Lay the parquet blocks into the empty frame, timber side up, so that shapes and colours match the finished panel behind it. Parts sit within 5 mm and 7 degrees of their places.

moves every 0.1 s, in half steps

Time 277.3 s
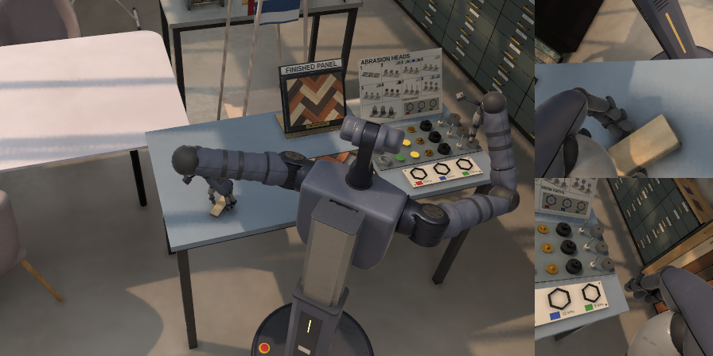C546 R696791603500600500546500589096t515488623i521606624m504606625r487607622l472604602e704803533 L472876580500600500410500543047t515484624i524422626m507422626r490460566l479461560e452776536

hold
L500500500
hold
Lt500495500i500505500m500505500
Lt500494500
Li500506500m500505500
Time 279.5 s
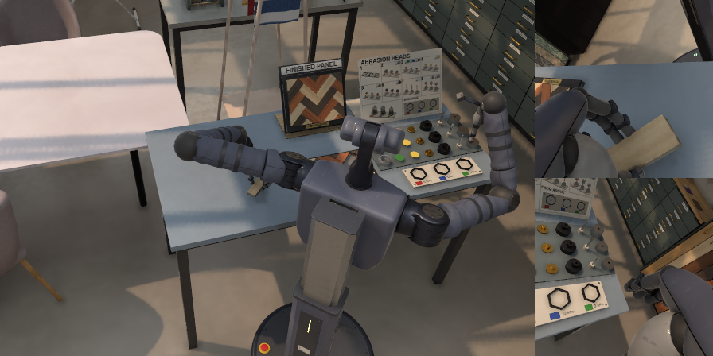C546 R696791603500600500546500589096t515488623i521606624m504606625r487607622l472604602e704803533 L510865599500600500410500544030t515477624i524432625m506432625r490459558l479461553e451780557

L619500558
L619500560r499499498l500499499
L619500560
L619498560502502500500
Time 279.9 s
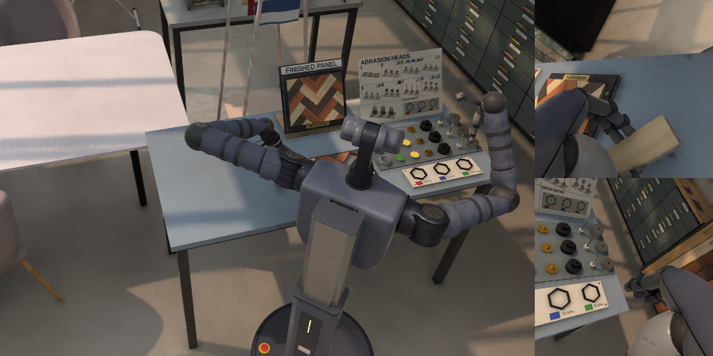C546 R696791603500600500546500589096t515488623i521606624m504606625r487607622l472604602e704803533 L536865612500600499410500544030t515477624i524432625m506432625r490458556l478460551e457791581

L619498560l500499500
L619500560
L617500558e583540595
L617498560
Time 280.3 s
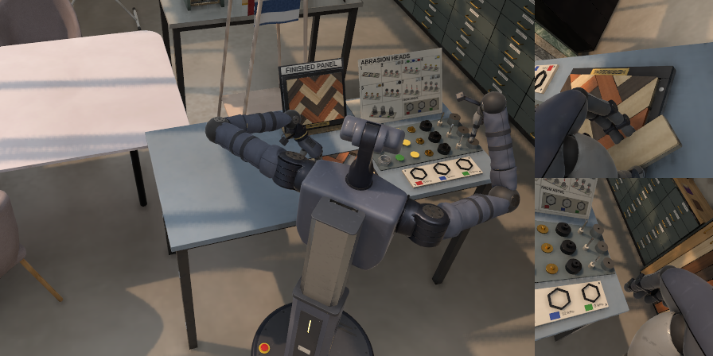C546 R696791603500600500546500589096t515488623i521606624m504606625r487607622l472604602e704803533 L561865625500600499411500545030t515477624i524432625m506432625r489457556l478459551e472802604

L617498560
L617500558
L613500556
L605502553
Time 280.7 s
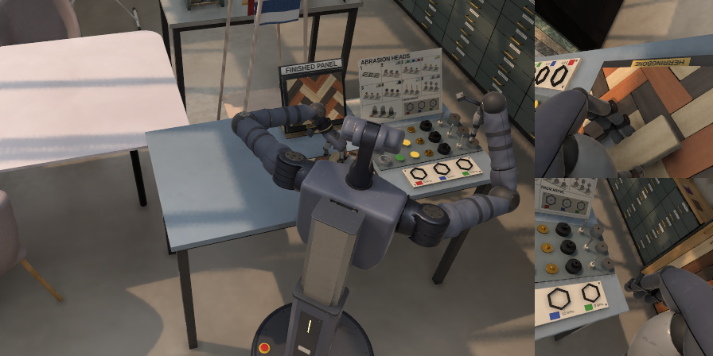C546 R696791603500600500546500589096t515488623i521606624m504606625r487607622l472604602e704803533 L586865637500600500411500545030t515477624i524432625m506432625r489457556l478459551e495809619

L585508545
L565514535502502498500e570508523
L540518523
L522518514
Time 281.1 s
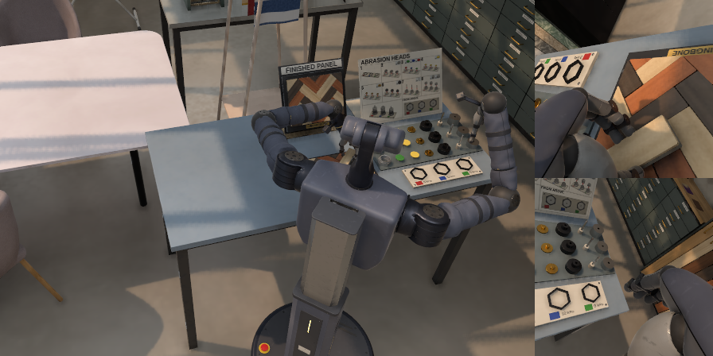C546 R696791603500600500546500589096t515488623i521606624m504606625r487607622l472604602e704803533 L601868645500600500411500546030t515477624i524432625m506432625r489457556l478459551e511811625

L508512506
hold
hold
hold
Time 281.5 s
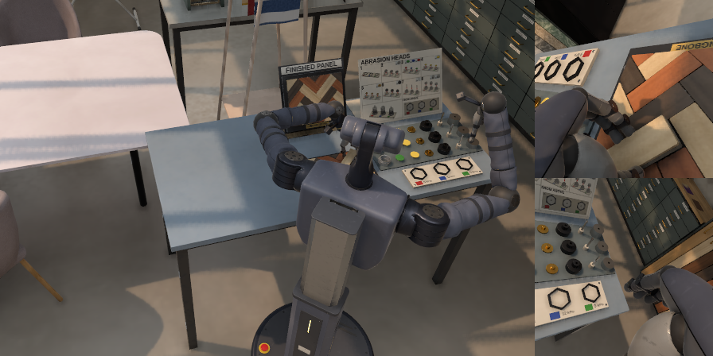C546 R696791603500600500546500589096t515488623i521606624m504606625r487607622l472604602e704803533 L602869646500600500411500546030t515477624i524432625m506432625r489457556l478459551e512812625

L500502498500496500500
L500506498500494500500
L500508498
L500506500
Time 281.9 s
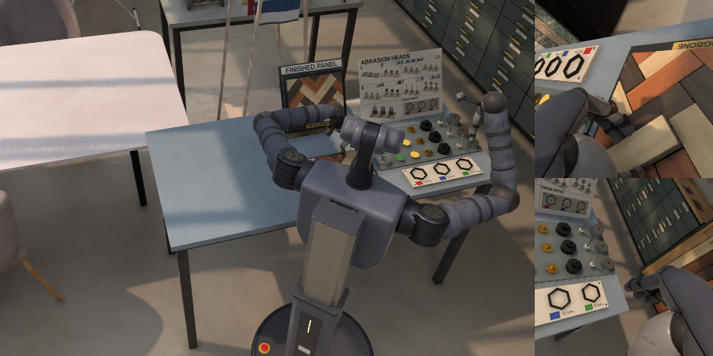C546 R696791603500600500546500589096t515488623i521606624m504606625r487607622l472604602e704803533 L602870645500600500410500544030t515477624i524432625m506432625r489457556l478459551e511812625

L500506500
L500506500
L500504500
hold
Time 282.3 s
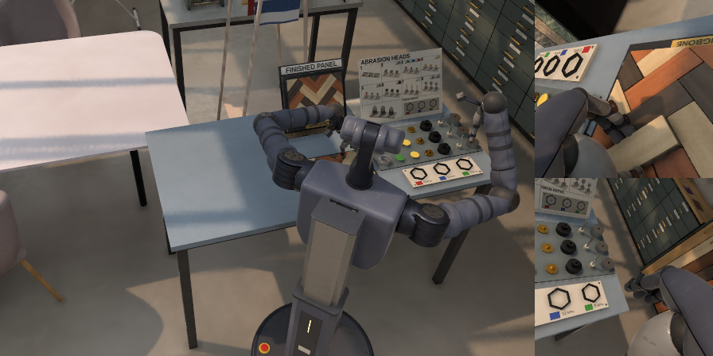C546 R696791603500600500546500589096t515488623i521606624m504606625r487607622l472604602e704803533 L602872646500600500410500544030t515477624i524432625m506432625r489457556l478459551e512813625

hold
Lt502486497i499507498m500507498
Lt501495499i500502499m500502499
Lt500501500i500499500m500499500
Lt500502500i500498500m500498500
Lt500503500i500497500m500497500
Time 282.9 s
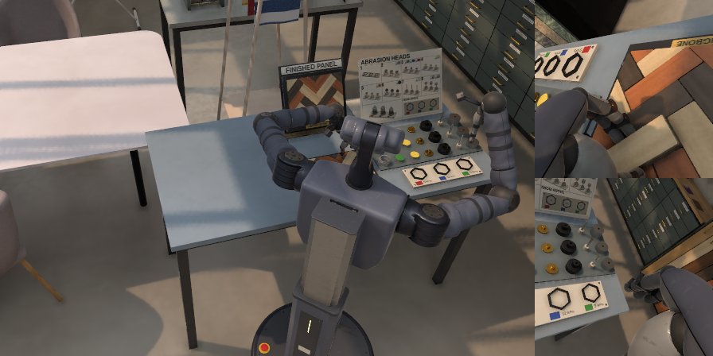C546 R696791603500600500546500589096t515488623i521606624m504606625r487607622l472604602e704803533 L602872646500600500410500544035t515480624i524430625m507430626r489457556l478459551e512813625

Lt500504500i500496500m500496500
Lt500506500i500492500m500492500r500500503l500501501
Lt500504500m500494500r500501504l501502505
Lr500502507l501501504
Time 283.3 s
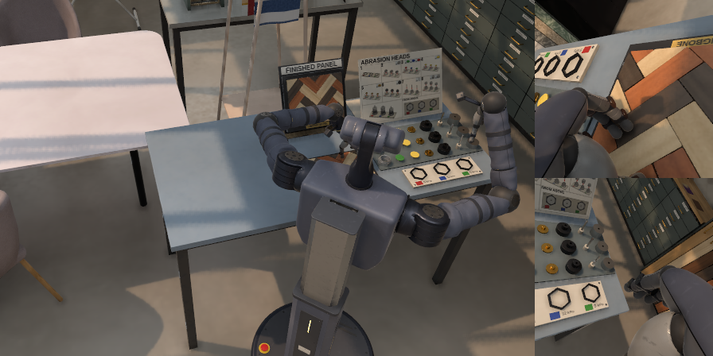C546 R696791603500600500546500589096t515488623i521606624m504606625r487607622l472604602e704803533 L602871646500600500410500544047t515485624i524423625m507423626r490458559l478460554e512813625

Lr500501504l501501503
L500498500r500499504l500500502
L500490500r500500502
L498480500r500500502l500500502
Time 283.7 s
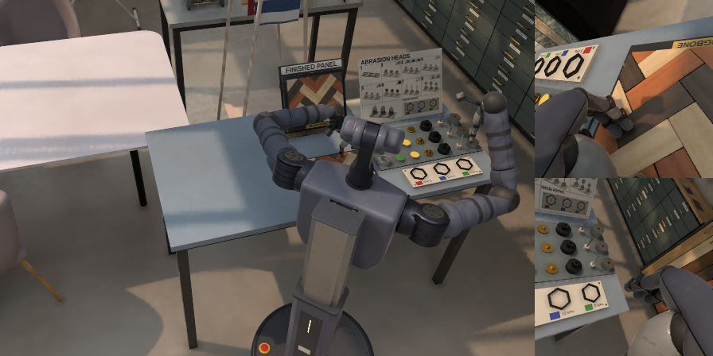C546 R696791603500600500546500589096t515488623i521606624m504606625r487607622l472604602e704803533 L602870646500600500410500544048t515485624i524422625m507422626r490459564l478460557e512813625

L492468496
L484460494r500500502l501500502
L468458488
L450456485r500501501
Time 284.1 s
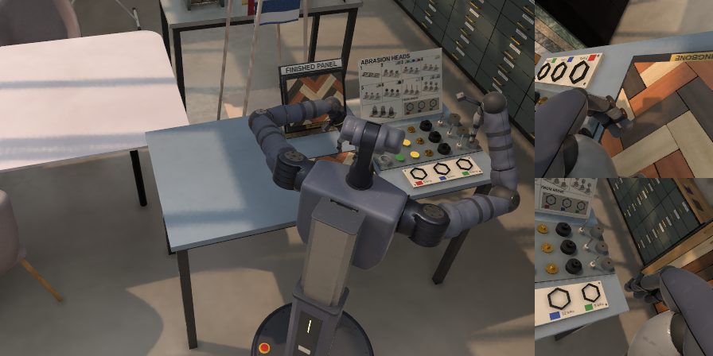C546 R696791603500600500546500589096t515488623i521606624m504606625r487607622l472604602e704803533 L597862644500600501410500544048t515485624i524422625m507422626r490459566l479461559e507809624

L428448479l500500501e430470479
L414436473e420462471
L412428469
L416426471
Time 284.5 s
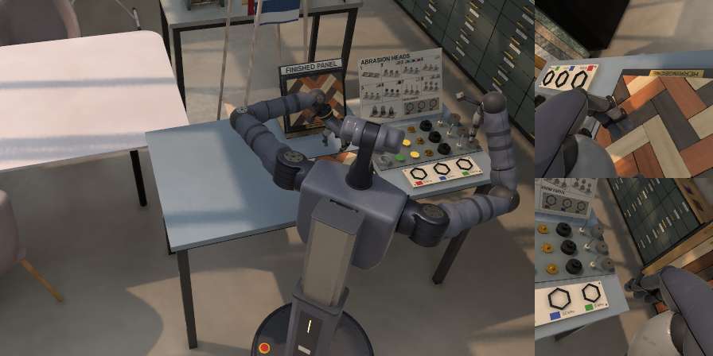C546 R696791603500600500546500589096t515488623i521606624m504606625r487607622l472604602e704803533 L579848638501600501410500543048t515485624i524422625m507422626r490460566l478461559e490803618

L430436477
L446450483
L466468490
L480482494
